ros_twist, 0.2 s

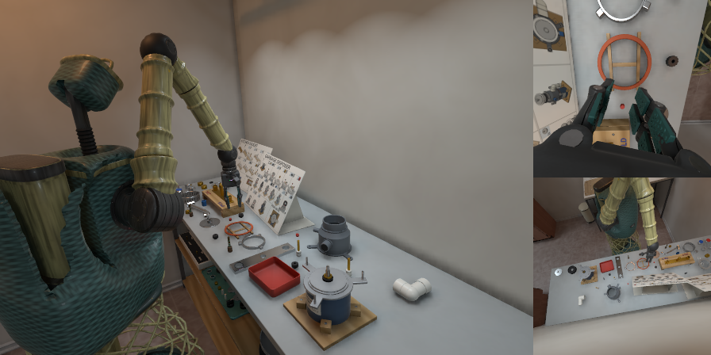R 561 -128 123, 0 -1 -100, -64 76 -1, 38. Base. Camera -473 -921 667, 82 48 -32, 49 -87 -7

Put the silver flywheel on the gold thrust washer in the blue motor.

twist: {linear: {x: -0.028, y: 0.230, z: -0.004}, angular: {x: 0.00, y: -0.01, z: 0.17}}
gripper: {position: 0.038}
cmd_vel: {linear: {x: 0.000, y: 0.000}, angular: {z: 0.00}}
